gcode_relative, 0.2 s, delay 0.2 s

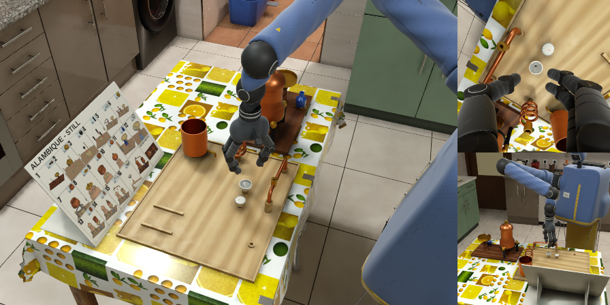R 608 68 131, 0 -1 -100, 53 85 -1, 50, tips 0 -37 177, 15 35 178, -15 35 178. Base. Camera -27 792 1046, 52 -53 -67, -71 -71 0

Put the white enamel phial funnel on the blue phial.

G91 G1 X-0.3 Y1.1 Z-19.6 A0.0 B0.0 C0.0 S50.0
